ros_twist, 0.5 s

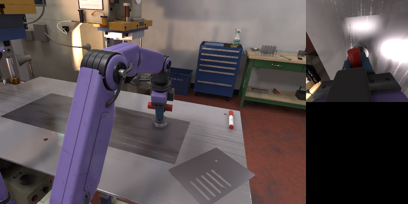R 488 283 53, 19 25 -95, -58 -75 -31, 29. Camera 154 -293 408, 42 80 -42, 90 -44 4

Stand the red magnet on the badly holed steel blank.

twist: {linear: {x: 0.000, y: -0.002, z: 0.060}, angular: {x: 0.00, y: 0.00, z: 0.00}}
gripper: {position: 0.019}
